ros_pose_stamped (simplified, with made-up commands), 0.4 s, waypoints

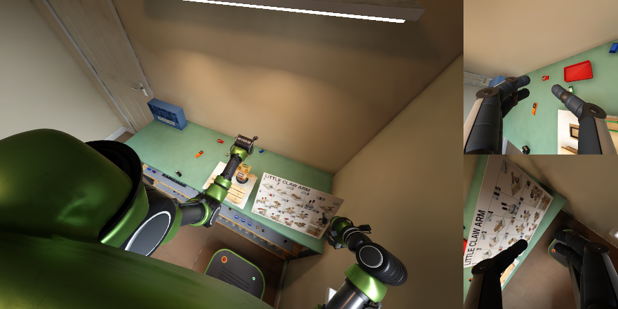R 400 -241 1151, 26 -1 -97, -75 -63 -19, 41, tips 0 -30 145, 12 28 147, -12 29 147. L 716 291 1100, 67 57 -48, 2 -66 -75, 34, tips 0 26 146, 12 -25 147, -12 -25 147. Base. Camera 99 35 1824, 54 28 -79, 46 -89 0
right_pose: {position: {x: 0.4002, y: -0.2414, z: 1.1509}, orientation: {x: -0.895, y: 0.428, z: -0.120, w: 0.050}}
right_gripper: {position: 0.0414}
right_thumb: {thumb_x: 0.0000, thumb_y: -0.0299, thumb_z: 0.1451}
right_index: {index_x: 0.0115, index_y: 0.0285, index_z: 0.1466}
right_middle: {middle_x: -0.0115, middle_y: 0.0288, middle_z: 0.1469}
left_pose: {position: {x: 0.7163, y: 0.2914, z: 1.0996}, orientation: {x: -0.850, y: 0.139, z: -0.330, w: 0.386}}
left_gripper: {position: 0.0342}
left_thumb: {thumb_x: 0.0000, thumb_y: 0.0261, thumb_z: 0.1456}
left_index: {index_x: 0.0115, index_y: -0.0251, index_z: 0.1469}
left_middle: {middle_x: -0.0115, middle_y: -0.0252, middle_z: 0.1468}
base: {forward: 0.0000, left: 0.0000, turn_left: 0.000}

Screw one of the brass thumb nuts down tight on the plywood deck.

right_pose: {position: {x: 0.3998, y: -0.2409, z: 1.1504}, orientation: {x: -0.894, y: 0.429, z: -0.121, w: 0.052}}
right_gripper: {position: 0.0410}
right_thumb: {thumb_x: 0.0000, thumb_y: -0.0292, thumb_z: 0.1451}
right_index: {index_x: 0.0115, index_y: 0.0286, index_z: 0.1465}
right_middle: {middle_x: -0.0115, middle_y: 0.0295, middle_z: 0.1468}
left_pose: {position: {x: 0.6851, y: 0.2863, z: 1.0496}, orientation: {x: -0.918, y: -0.131, z: -0.242, w: 0.285}}
left_thumb: {thumb_x: 0.0000, thumb_y: 0.0257, thumb_z: 0.1455}
left_index: {index_x: 0.0115, index_y: -0.0255, index_z: 0.1468}
left_middle: {middle_x: -0.0115, middle_y: -0.0253, middle_z: 0.1467}
base: {forward: 0.0000, left: 0.0003, turn_left: 0.000}
